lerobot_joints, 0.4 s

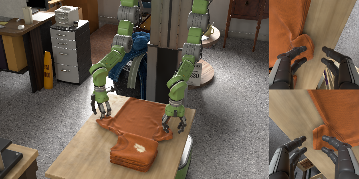R joints 2 14 6 70 145 109 85, 521 -210 37, 0 0 -100, 53 85 0, 42, tips 19 -29 147, 18 29 147, -18 29 147, -18 -29 147. L joints -1 13 13 64 35 -109 -39, 528 187 43, 0 0 -100, -26 97 0, 42, tips 18 29 146, 18 -29 147, -18 -29 147, -18 29 146. Torso joints 829. Base. Camera 1818 423 1024, -82 -28 -50, -33 94 1
{"right_j1.pos": 1.8, "right_j2.pos": 14.0, "right_j3.pos": 6.3, "right_j4.pos": 69.6, "right_j5.pos": 145.3, "right_j6.pos": 108.7, "right_j7.pos": 85.5, "right_grip.pos": 33, "right_thumb_x.pos": 18.7, "right_thumb_y.pos": -28.8, "right_thumb_z.pos": 146.7, "right_index_x.pos": 18.4, "right_index_y.pos": 29.5, "right_index_z.pos": 146.5, "right_middle_x.pos": -18.4, "right_middle_y.pos": 29.2, "right_middle_z.pos": 146.5, "right_ring_x.pos": -18.4, "right_ring_y.pos": -29.2, "right_ring_z.pos": 146.5, "left_j1.pos": -1.3, "left_j2.pos": 12.6, "left_j3.pos": 12.6, "left_j4.pos": 64.3, "left_j5.pos": 35.0, "left_j6.pos": -108.8, "left_j7.pos": -38.8, "left_grip.pos": 33, "left_thumb_x.pos": 18.5, "left_thumb_y.pos": 28.9, "left_thumb_z.pos": 146.5, "left_index_x.pos": 18.4, "left_index_y.pos": -28.6, "left_index_z.pos": 146.7, "left_middle_x.pos": -18.4, "left_middle_y.pos": -28.9, "left_middle_z.pos": 146.7, "left_ring_x.pos": -18.4, "left_ring_y.pos": 29.1, "left_ring_z.pos": 146.4, "t1.pos": 828.9, "forward.pos": 0.0, "left.pos": 0.0, "turn_left.pos": 0.0}

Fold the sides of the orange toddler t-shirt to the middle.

{"right_j1.pos": 1.6, "right_j2.pos": 15.2, "right_j3.pos": 4.7, "right_j4.pos": 67.4, "right_j5.pos": 147.0, "right_j6.pos": 105.2, "right_j7.pos": 87.2, "right_grip.pos": 33, "right_thumb_x.pos": 18.7, "right_thumb_y.pos": -28.6, "right_thumb_z.pos": 146.7, "right_index_x.pos": 18.4, "right_index_y.pos": 29.2, "right_index_z.pos": 146.5, "right_middle_x.pos": -18.4, "right_middle_y.pos": 29.3, "right_middle_z.pos": 146.5, "right_ring_x.pos": -18.4, "right_ring_y.pos": -29.7, "right_ring_z.pos": 146.5, "left_j1.pos": -1.3, "left_j2.pos": 14.1, "left_j3.pos": 10.4, "left_j4.pos": 61.9, "left_j5.pos": 32.8, "left_j6.pos": -104.5, "left_j7.pos": -41.0, "left_grip.pos": 33, "left_thumb_x.pos": 18.4, "left_thumb_y.pos": 28.8, "left_thumb_z.pos": 146.5, "left_index_x.pos": 18.4, "left_index_y.pos": -28.4, "left_index_z.pos": 146.7, "left_middle_x.pos": -18.4, "left_middle_y.pos": -29.3, "left_middle_z.pos": 146.7, "left_ring_x.pos": -18.4, "left_ring_y.pos": 28.9, "left_ring_z.pos": 146.4, "t1.pos": 828.9, "forward.pos": 0.1, "left.pos": 0.0, "turn_left.pos": 0.0}
